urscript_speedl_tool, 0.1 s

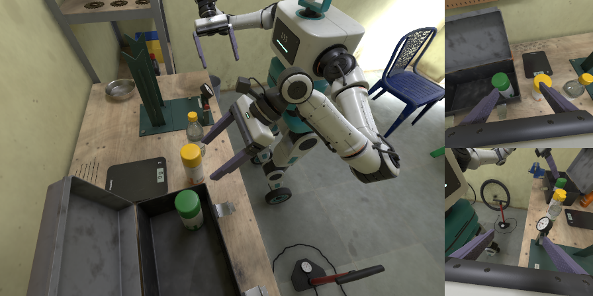R -3 434 774, 28 67 -69, -95 7 -31, 128. L -26 427 292, -66 73 -17, -24 1 97, 106. Camera 673, 1 80 60, 100 -1 0

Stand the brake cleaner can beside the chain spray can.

speedl(in_tool([0.000, 0.000, 0.001, 0.00, 0.00, 0.00]), a=5) # right
rq_move(0) # right
speedl(in_tool([-0.036, 0.170, 0.071, -0.43, -0.03, 0.45]), a=5) # left
rq_move(43) # left
